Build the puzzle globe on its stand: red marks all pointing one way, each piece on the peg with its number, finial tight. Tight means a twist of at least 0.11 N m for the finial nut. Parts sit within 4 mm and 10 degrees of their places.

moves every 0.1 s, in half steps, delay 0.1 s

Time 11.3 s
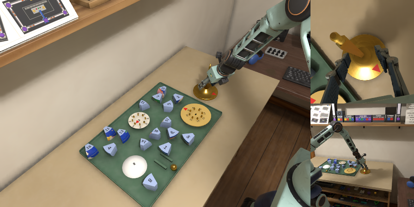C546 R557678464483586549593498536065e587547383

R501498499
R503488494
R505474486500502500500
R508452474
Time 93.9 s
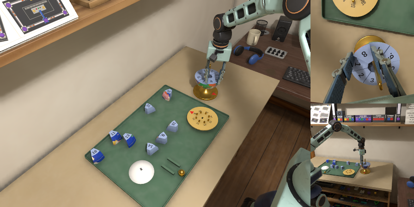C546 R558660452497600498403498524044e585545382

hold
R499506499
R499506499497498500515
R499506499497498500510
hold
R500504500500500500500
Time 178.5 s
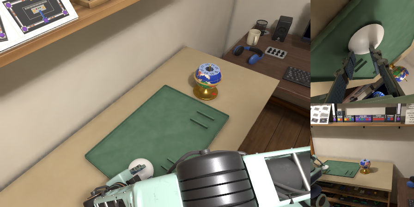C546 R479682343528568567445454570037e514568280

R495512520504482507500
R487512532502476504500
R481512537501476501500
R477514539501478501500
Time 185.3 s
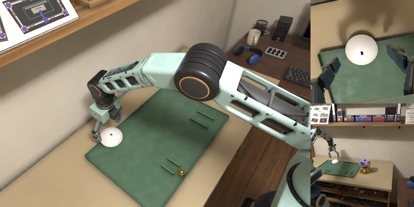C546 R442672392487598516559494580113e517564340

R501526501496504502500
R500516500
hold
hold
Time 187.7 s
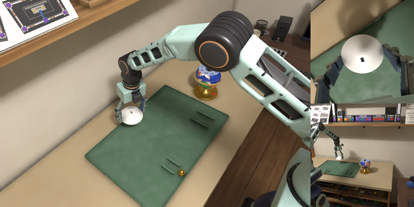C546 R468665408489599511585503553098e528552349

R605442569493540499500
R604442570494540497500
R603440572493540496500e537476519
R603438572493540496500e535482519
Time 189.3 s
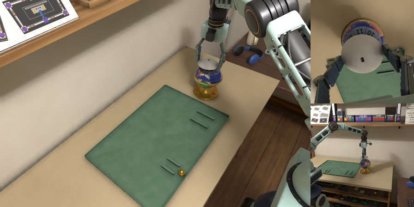C546 R555643464502600500582498443098e561551378

R506502503
hold
hold
R500498500
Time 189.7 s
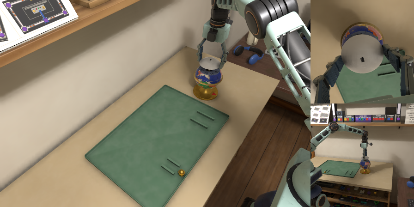C546 R557644465503600500581498442098e562552380

hold
R504500501
R506502503
R504506501499502501500
R501508501
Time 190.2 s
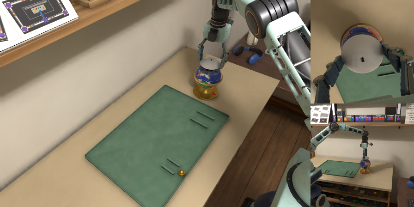C546 R557644465503600500581498442098e562552380

R500510500500500500500
R500510500
R500512500
R500510500
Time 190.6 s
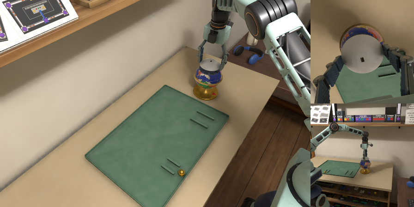C546 R557646465502600500581498441098e563553381

hold
hold
hold
R501506499
R501512499
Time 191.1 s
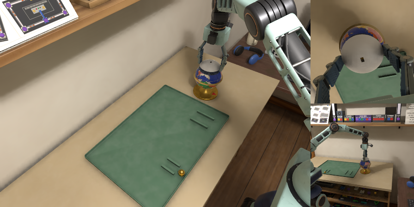C546 R558647465502600500581498441098e562554381

R499516499
R500516500
R500512500
R501506499
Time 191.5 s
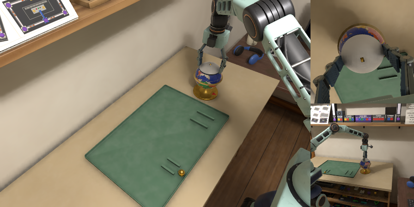C546 R557651465502600500581498441098e562555381

hold
R501502499499500499500
hold
hold
R500500500500500500500
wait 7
R500500500500500500515
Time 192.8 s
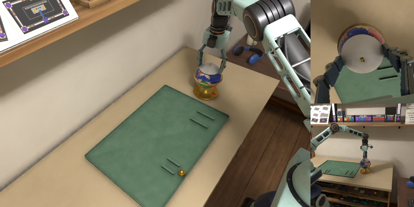C546 R557651465502600500581498441098e562555381

hold
hold
hold
R500496500
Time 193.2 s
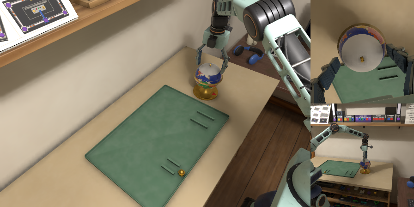C546 R557651465502600500581499441113e562555381

R499482499499500499500
R498470493499498499500
R489474473500490500500
R479484450500482500500
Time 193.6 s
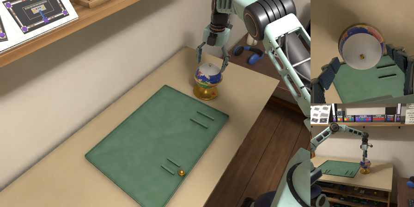C546 R557648464503600500581498442113e562553380

R466490419500472500500
R460494394500464500500
R460496380500460500500
R461498375500458500500
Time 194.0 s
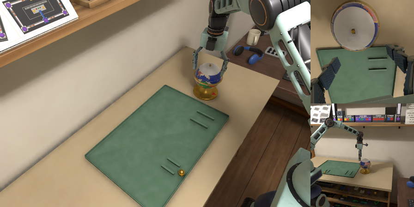C546 R551645448502600501591499459113e559539368

R459502374499458499500
R459502374499458499500
R458502375499458499500
R461500378499458499460
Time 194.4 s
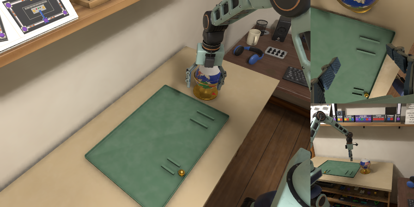C546 R541645421501600503599499490113e560525351

R458500378497458500460
R457500377497458500460
R458500381499460499460
R460504382499458499460
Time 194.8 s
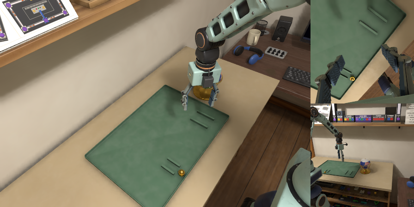C546 R532645395501600503598499521086e563517336

R460520385499458499466
R458540384497460500500
R461562389497464500500
R466578399499466499500
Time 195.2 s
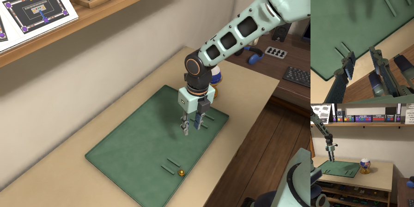C546 R522650370501600503586498550038e563514327

R471590415500470500500
R478592433499476501500
R489570459
R495544482499496501500
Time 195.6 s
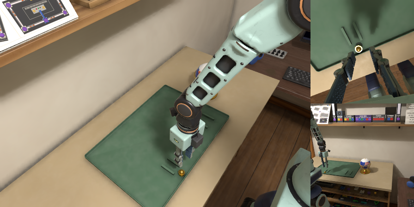C546 R516668351501600504573497568038e550521327

R498518496
hold
hold
hold
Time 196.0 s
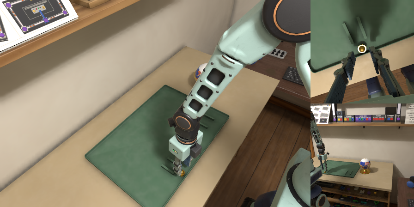C546 R515674349500600503572498570038e545524329

R499514501
R497530503
R496544502
R499548499
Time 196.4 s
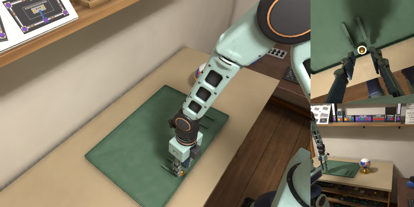C546 R515677349500600503572498570038e543526330

R501534499500502500500
R500516500499502501471
hold
R500502500
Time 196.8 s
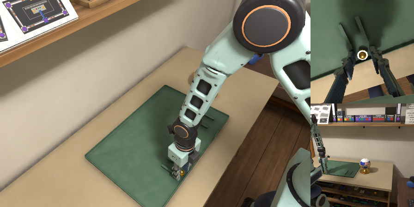C546 R515684349500600503572498569038e538531334

hold
hold
hold
R500498500
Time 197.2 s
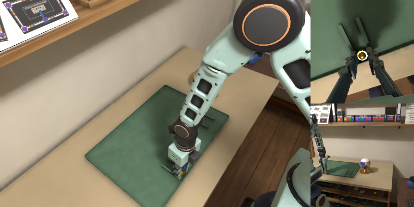C546 R515685349500600502572499569023e538531334

R502484504500496500500
R505466513501492499500
R513450539500478500500
R523442569500462500500
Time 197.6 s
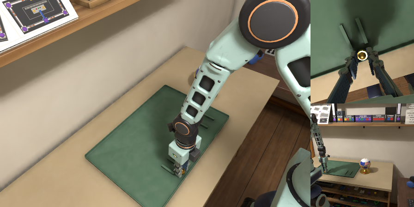C546 R515681350500600503570498571023e541529333

R534436595500448500500
R542434611500440500500
R543434618500436500500e573478539
R545436622501434499500e565486533
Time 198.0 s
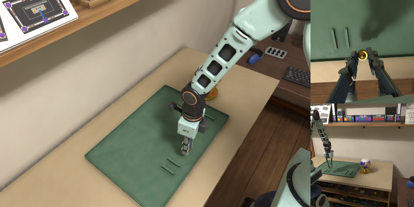C546 R521667369498600502540498592023e557522341

R543438620501434499500
R540442620501434499500
R540442618501434499500
R542442616500434500500
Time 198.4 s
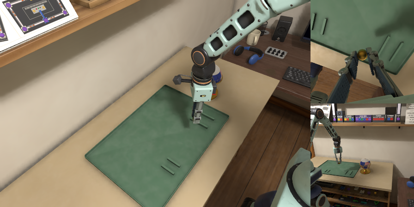C546 R531654395498600501492498600023e571520349

R540438618501434501500
R539442619501432501500
R540460618501432499500
R543478618501432499500
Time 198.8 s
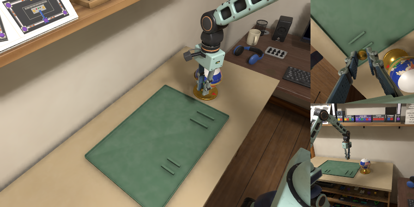C546 R540641420497600500445498583023e580523358

R542492619501432501500
R539500622501432501500
R539504619503434500500
R536506608503438500500
